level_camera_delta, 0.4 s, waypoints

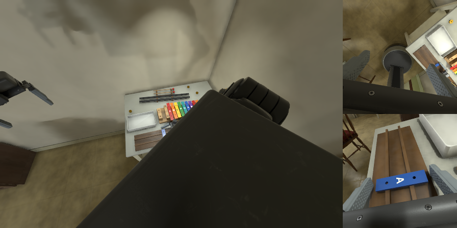R -52 791 326, -86 46 -21, -24 0 97, 108. L -473 315 209, 0 100 0, 66 0 75, 110. Base. Head -49 57. Camera 818, 0 84 54, 100 0 0

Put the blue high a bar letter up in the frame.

R498491499513500446499 L500500500 B500500500 E501500
